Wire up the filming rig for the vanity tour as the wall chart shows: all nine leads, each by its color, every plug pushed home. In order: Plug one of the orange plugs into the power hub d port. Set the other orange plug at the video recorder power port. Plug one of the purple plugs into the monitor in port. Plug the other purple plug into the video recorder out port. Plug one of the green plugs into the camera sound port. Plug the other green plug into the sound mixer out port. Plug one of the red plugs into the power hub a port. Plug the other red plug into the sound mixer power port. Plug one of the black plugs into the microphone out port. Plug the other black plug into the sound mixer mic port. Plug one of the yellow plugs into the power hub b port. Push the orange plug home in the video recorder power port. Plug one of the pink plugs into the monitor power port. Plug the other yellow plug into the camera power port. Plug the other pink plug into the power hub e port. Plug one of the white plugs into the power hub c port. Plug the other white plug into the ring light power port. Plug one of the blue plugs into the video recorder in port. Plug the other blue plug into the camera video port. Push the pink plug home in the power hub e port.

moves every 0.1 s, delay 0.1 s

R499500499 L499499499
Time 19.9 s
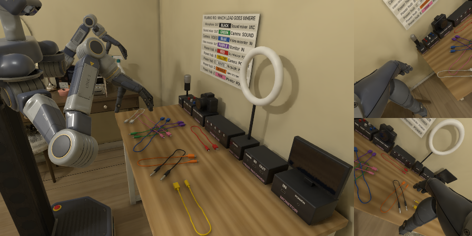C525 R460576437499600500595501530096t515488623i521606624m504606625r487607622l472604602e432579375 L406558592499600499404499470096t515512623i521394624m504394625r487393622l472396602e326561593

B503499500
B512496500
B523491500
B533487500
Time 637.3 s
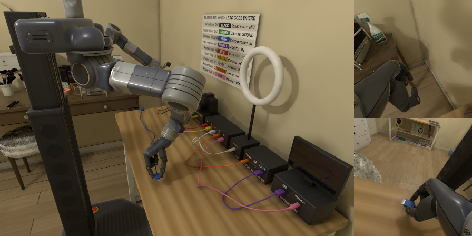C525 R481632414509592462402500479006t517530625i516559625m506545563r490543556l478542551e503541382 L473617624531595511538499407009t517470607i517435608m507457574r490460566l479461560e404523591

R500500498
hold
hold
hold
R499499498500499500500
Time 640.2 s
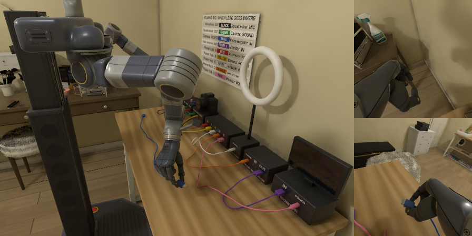C525 R503626398534592481450500413006t516530625i516559625m506545563r490543556l478542551e500529377 L473617624531595511538499407009t517470607i517435608m507457574r490460566l479461560e404523591

R525499505500483500500e500501500
R525500507500483500500e499505498
R525500507500483499500
R527500509500484499500e500505499
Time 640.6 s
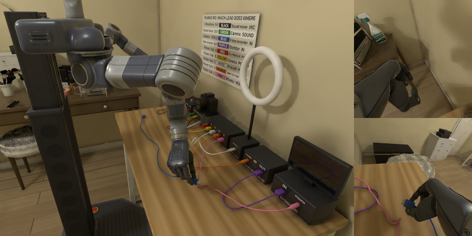C525 R515626401537592490474500403006t516530625i516559625m506545563r490543556l478542551e500529378 L473617624531595511538499407009t517470607i517435608m507457574r490460566l479461560e404523591

R528500512500484500500e500507498
R527500512500485500500t501518495i503483494
R527500512500485499500t501516495i503485494
R528501511500485499500e502499503
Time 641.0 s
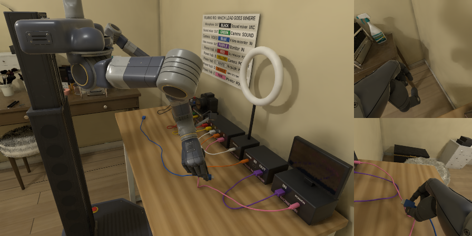C525 R527626406539592499497499400006t516531625i516559625m506545563r490543556l478542551e501530379 L473617624531595511538499407009t517470607i517435608m507457574r490460566l479461560e404523591

R528502511501486500500t501518495i503483494e499508497
R526502510501487500500
R525501509500488500500t501521493i503480492
R523502508500490500500t501524492i503477490
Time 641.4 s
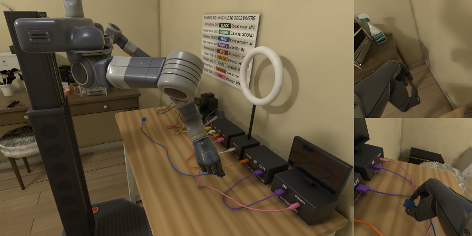C525 R540627411538592507518500402006t516531625i518559626m506545563r490543556l478542551e501531379 L473617624531595511538499407009t517470607i517435608m507457574r490460566l479461560e404523591

R521502508501492499500t501516495i501484494m500500499
R519502508501494499500
R518503507500495500500t503516495
R516503506500495500500e502506503
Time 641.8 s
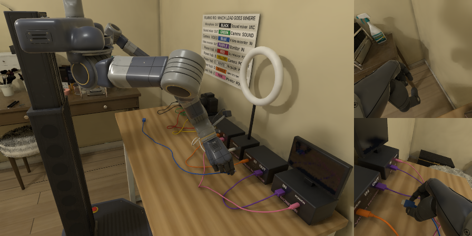C525 R549628415537592511528500404006t516531625i517559626m506545562r490543556l478542551e503532382 L473617624531595511538499407009t517470607i517435608m507457574r490460566l479461560e404523591

R515503505500495499500
R514502504500496499500
R512502504501496500500
R510502503501497500500
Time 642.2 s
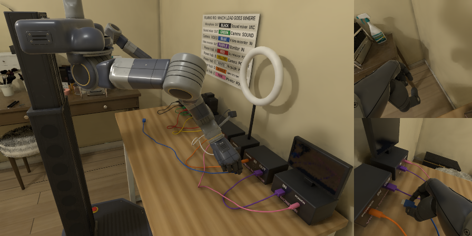C525 R555630417536592514534500406006t516531625i517559626m506545562r490543556l478542551e504534383 L473617624531595511538499407009t517470607i517435608m507457574r490460566l479461560e404523591

R509502503500498500500
R507501503500498500500
R505501503
R504500502501499499500
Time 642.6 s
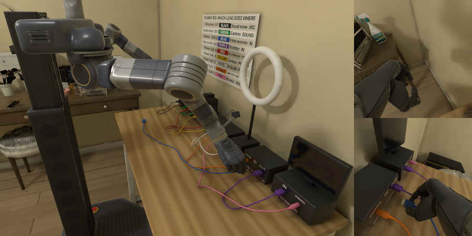C525 R559630419536592515537501407006t516531625i517559626m506545562r490543556l478542551e504535385 L473617624531595511538499407009t517470607i517435608m507457574r490460566l479461560e404523591

R502500501
R501500499500499500500
hold
hold
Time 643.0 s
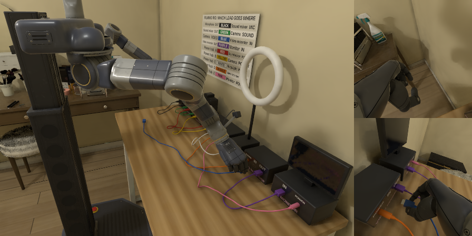C525 R560631419536592516538501408006t516531625i517559626m506545562r490543556l478542551e504535385 L473617624531595511538499407009t517470607i517435608m507457574r490460566l479461560e404523591

hold
R505499504500501501500
R512499508499502502500
R513500507
R511499505
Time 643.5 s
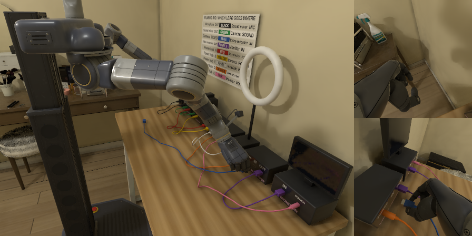C525 R563631422534593514537501407006t516531625i517559626m506545562r490543556l478542551e506536388 L473617624531595511538499407009t517470607i517435608m507457574r490460566l479461560e404523591

R508499503
R505499502
R503499501
hold
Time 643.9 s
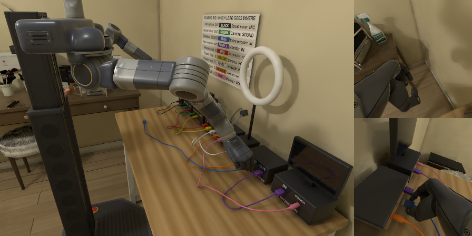C525 R567630423534593514536501407006t516531625i517559626m506545562r490543556l478542551e507537390 L473617624531595511538499407009t517470607i517435608m507457574r490460566l479461560e404523591

R500500500
hold
Rt503516495
hold
hold
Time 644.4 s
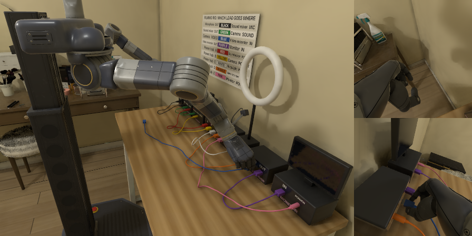C525 R567631423534593514537501407006t517531625i517559626m506545562r490543556l478542551e507537390 L473617624531595511538499407009t517470607i517435608m507457574r490460566l479461560e404523591

R500499499
R502499499
R502499499
R502499500
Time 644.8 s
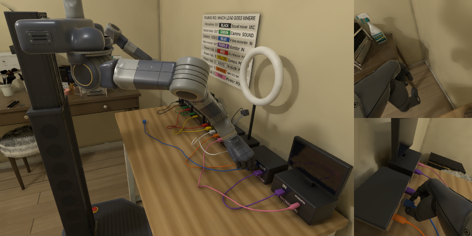C525 R568630423534593514536501407006t518531625i517559626m506545562r490543556l478542551e507537391 L473617624531595511538499407009t517470607i517435608m507457574r490460566l479461560e404523591

R502499500
R503500500t501518494i502483493
R504500501t502521493i503480492
R504500502t503524492i504477490
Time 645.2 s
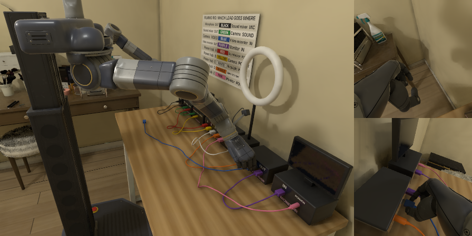C525 R568631423534593514536501407006t516530625i516559625m506545562r490543556l478542551e507537391 L473617624531595511538499407009t517470607i517435608m507457574r490460566l479461560e404523591

Rt505527490i505475489
Rt505530488i505472486
Rt505533487i506470485
hold
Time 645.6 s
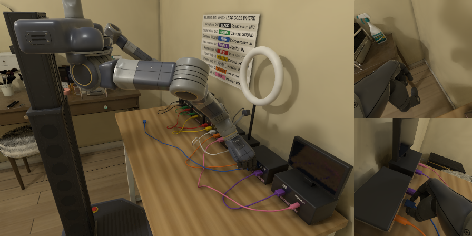C525 R569631423534593514536501407006t516531625i516558625m506545562r490543556l478542551e507537391 L473617624531595511538499407009t517470607i517435608m507457574r490460566l479461560e404523591

hold
R501499500
R500499499
R498499499
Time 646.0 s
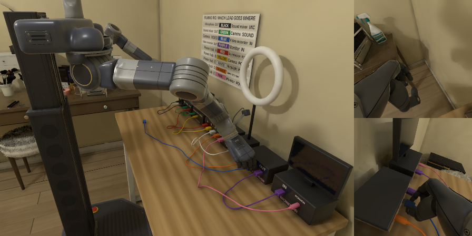C525 R568630423534593514536501407005t517531625i516559625m506545562r490543556l478542551e507537391 L473617624531595511538499407009t517470607i517435608m507457574r490460566l479461560e404523591

R497500498
R497501498
Rt502525491i505476489
Rt501516495i503484494l500500499
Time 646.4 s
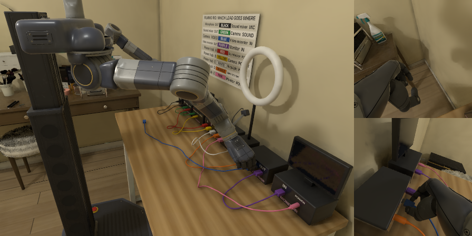C525 R568631423534593514537501407005t518531625i516559625m506545562r490543556l478542551e507537391 L473617624530595511538499407009t517470607i517435608m507457574r490460566l479461560e404523591

Rt500515495i503485494
hold
hold
hold
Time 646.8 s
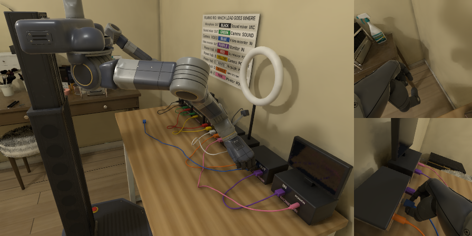C525 R568631423534593514537501407006t518530625i517559625m506545562r490543556l478542550e507537390 L473617624531595511538499407009t517470607i517435608m507457574r490460566l479461560e404523591

R499499499500497501500
R498499499499494501500e497503492
R499499499499495501500
Re498508496
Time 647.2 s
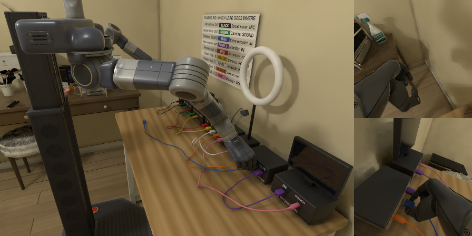C525 R567631423532593515541500409006t518530625i517559625m506545562r490543556l478542550e506538388 L473617624531595511538499407009t517470607i517435608m507457574r490460566l479461560e404523591

R501499499
R501500499
R501500500
hold
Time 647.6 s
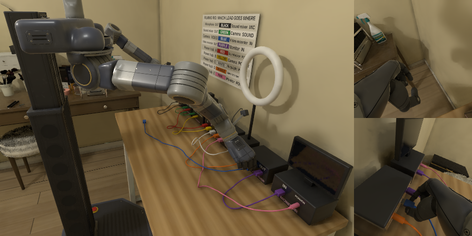C525 R568631423532594515542500409006t518530625i517559625m506545562r490543556l478542550e506539388 L473617624531595511538499407009t517470607i517435608m507457574r490460566l479461560e404523591

R501499501
hold
R501500500
Rt500516495l501500501
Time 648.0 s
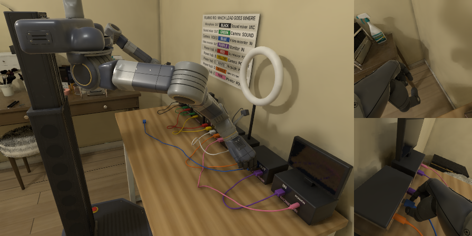C525 R568631423532594515542500409006t517530625i517559625m506545562r490543556l478542550e506539388 L473617624531595511538499407009t517470607i517435608m507457574r490460566l479461560e404523591

Rt501518495i502483494
Rt502521493i503480492
R500500500t502524492i504477491
Rt503527490i505474488
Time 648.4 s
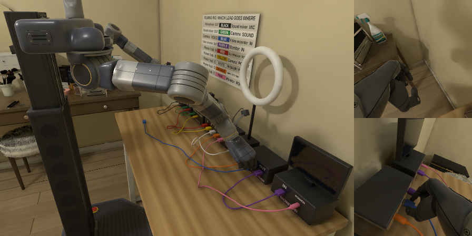C525 R569631423532594515542500409006t516531625i516559625m506545562r490543556l478542551e506539388 L473617624531595511538499407009t517470607i517435608m507457574r490460566l479461560e404523591

Rt503531487i506471485m500500501
Rt503532486i506470484
R501499500
Rt503532487
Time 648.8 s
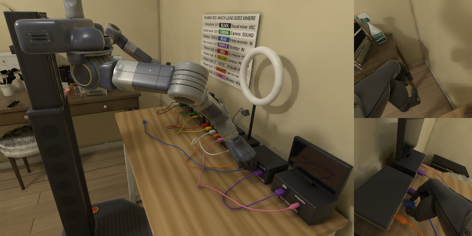C525 R569631423532594515542500409005t516531625i516558625m506545563r490543556l478542551e506539388 L473617624531595511538499407009t517470607i517435608m507457574r490460566l479461560e404523591

hold
R501500500
hold
R501500501
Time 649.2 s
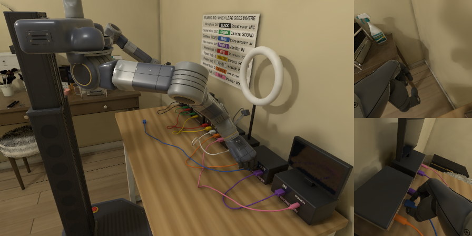C525 R569631423532594515542500409005t516531625i516558625m506545563r490543556l478542551e506539388 L473617624531595511538499407009t517470607i517435608m507457574r490460566l479461560e404523591

hold
hold
R501499501500501500500
R502499502500502500500
